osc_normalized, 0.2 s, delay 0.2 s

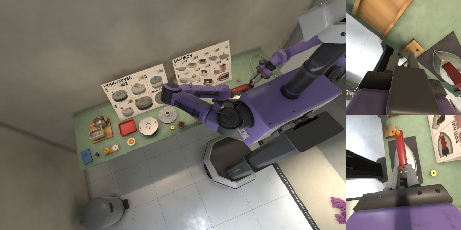R 327 -182 150, 4 61 -79, 100 -7 0, 23. L 282 95 71, 0 0 -100, 48 -88 0, 29. Base. Camera -103 511 1108, 42 -11 -90, -42 -90 -9

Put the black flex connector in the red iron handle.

[0.001, 0.001, -0.065, 0.000, 0.004, 0.017, 1.00, 0.000, 0.000, 0.000, 0.000, 0.000, 0.000, 0.39, 0.000, 0.000, 0.000]
